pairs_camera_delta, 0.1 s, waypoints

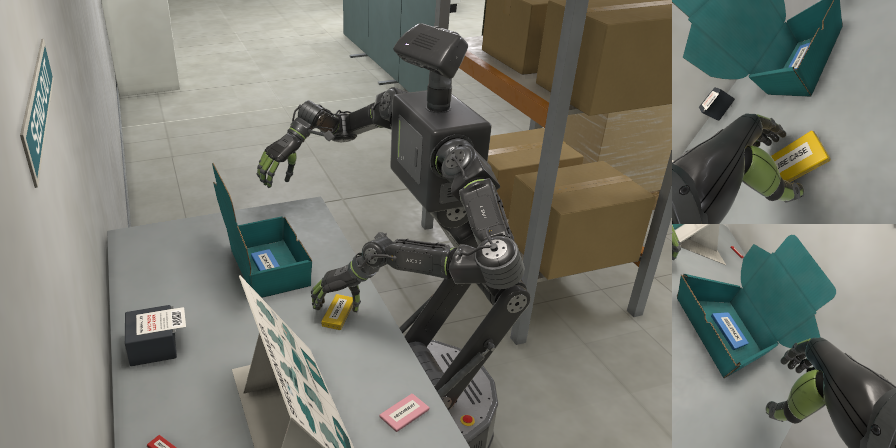R -174 -131 2009, -21 86 46, -66 22 -72, 62, tips 15 9 124, 21 86 126, 4 86 125, -13 86 122, -28 88 109. L 6 206 1725, 0 84 54, 95 17 -25, 76, tips 15 -1 124, 21 -93 126, 4 -93 125, -12 -93 122, -28 -94 107. Base. Camera 1119, -1 -85 -53

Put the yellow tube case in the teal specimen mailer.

R: position x=+0 y=+0 z=+0 thumb thumb_x=+0 thumb_y=+0 thumb_z=+0 index index_x=+0 index_y=+0 index_z=+0 middle middle_x=+0 middle_y=+0 middle_z=+0 little little_x=+0 little_y=+0 little_z=+0 | L: position x=+0 y=+15 z=+10 rotation rx=-0.1 ry=-0.1 rz=+0.1 grip=+1 thumb thumb_x=+0 thumb_y=-1 thumb_z=+0 index index_x=+0 index_y=+1 index_z=+0 middle middle_x=+0 middle_y=+0 middle_z=+0 ring ring_x=+0 ring_y=+0 ring_z=+0 little little_x=+0 little_y=+0 little_z=+0 | base forward=+0 left=+0 turn_left=+0.0
